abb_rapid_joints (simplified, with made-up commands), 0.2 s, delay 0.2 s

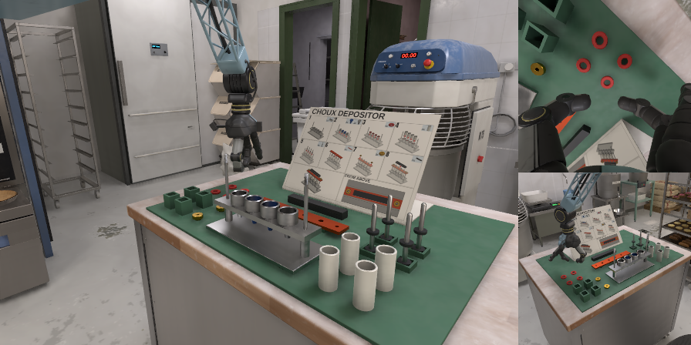R joints -35 78 -13 65 21 40 -8, 778 374 993, -1 -1 -100, 92 40 -2, 42, tips 0 -34 158, 30 124 157, 0 32 160, -30 125 157. Torso joints 895. Camera -15 -260 1277, 78 56 -28, 58 -82 -2
MoveAbsJ [-34.8,77.6,-13.5,65.3,20.6,40.2,-7.9], v10, fine, tool0;
g_MoveTo 42.4;
Set_thumb [0.0,-34.0,157.6];
Set_index [30.3,124.2,157.2];
Set_middle [0.0,31.7,160.1];
Set_ring [-30.3,124.8,156.7];
Set_torso [895.3];

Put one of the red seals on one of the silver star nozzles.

MoveAbsJ [-34.1,83.6,-12.7,59.9,20.4,38.1,-7.7], v150, fine, tool0;
g_MoveTo 42.7;
Set_thumb [0.0,-34.6,157.8];
Set_index [30.3,123.9,157.9];
Set_middle [0.0,32.1,160.2];
Set_ring [-30.3,125.5,156.6];
